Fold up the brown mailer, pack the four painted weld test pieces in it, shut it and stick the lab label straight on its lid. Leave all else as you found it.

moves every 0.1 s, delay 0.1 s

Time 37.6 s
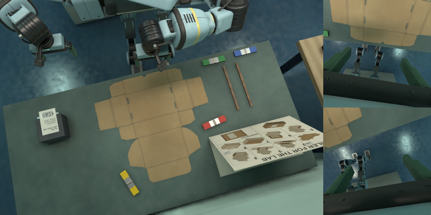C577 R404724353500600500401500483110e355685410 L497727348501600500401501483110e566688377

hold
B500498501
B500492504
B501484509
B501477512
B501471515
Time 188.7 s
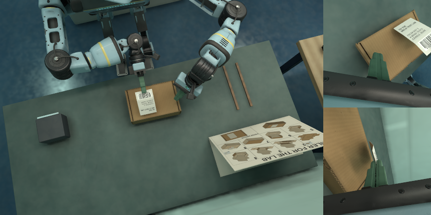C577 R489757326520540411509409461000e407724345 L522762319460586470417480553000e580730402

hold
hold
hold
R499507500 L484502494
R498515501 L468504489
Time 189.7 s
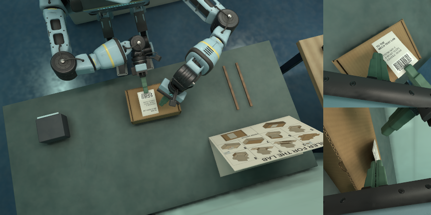C577 R488767329520540411509409461000e408731345 L501764312460587470417480552000e567730388

R499514506 L471521491
R500508504 L484523495
R500503502500500500515 L495519499
R500500502 L500511501
R500498502
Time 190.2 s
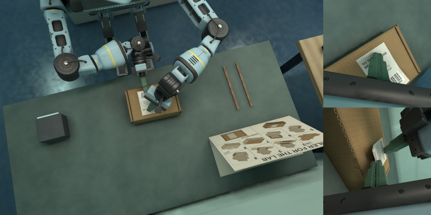C577 R487771331520540411509409461005e409733346 L491773309460587470417480552000e562734385

hold
R499498503 L500504501
R497496512
R493491520501500500510e503494500
R484484520504500501500 Le501499501
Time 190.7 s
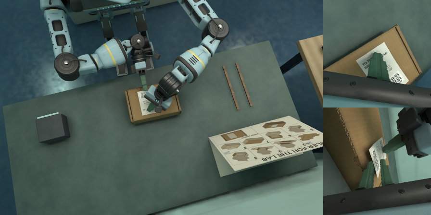C577 R487770334520540411509409461015e409733346 L491773309460586469417480552000e562734385

R474479515508500502512e483479496 L500503501
R464480502509500502500e466465494 L499496504
R457484491509500502505e453455496 L498490509
R453485485510500502500e443464499 L497491515
R452486485511500503500e438480503 L496498519e505501503
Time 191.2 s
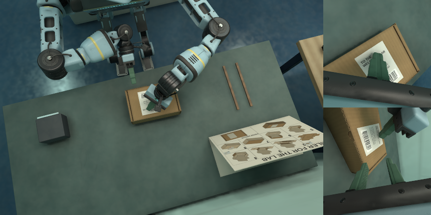C577 R469760337519553418512415448040e389715344 L491771311460586470417480552000e563732386

R453487486510500503500e438490507 L497507514e506504505
R453486485510500502500e438491512 L499511506e505502504
R453487485510500502500 L500511502e502504502
R457487487509500502500 L499503501
R473491492 L499495503
